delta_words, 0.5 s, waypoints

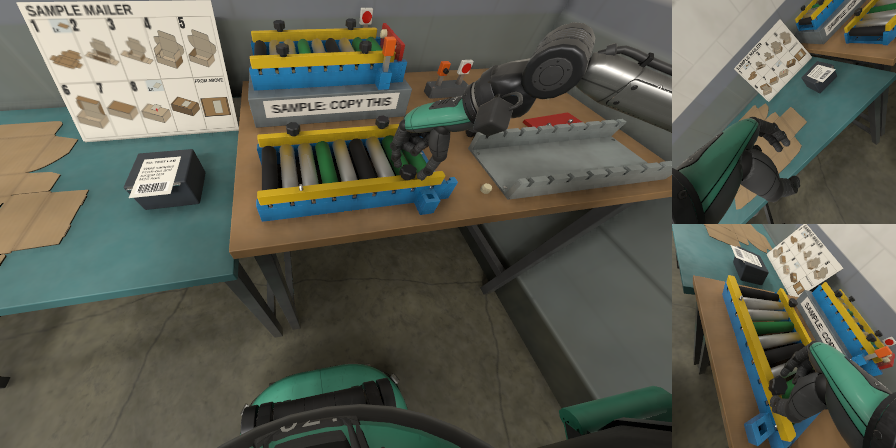R 144 295 340, 0 100 0, -77 0 64, 19, tips 15 23 124, 15 71 126, 7 43 74, -10 40 66, -21 39 59. L -586 180 22, 0 100 1, -2 1 -100, 46, tips 15 -16 124, 24 -78 126, 7 -77 125, -10 -40 66, -22 -39 59. Base. Head -10 45. Camera 1243, 2 82 58, 100 -3 0

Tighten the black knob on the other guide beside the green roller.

R left 1 up 17 near 1 ccw 17 close 1t500500500i500500500m500500500r500500500l500500500 L right 0 close 1t500499500i500500500m500500500r500500500l500500499 E499500
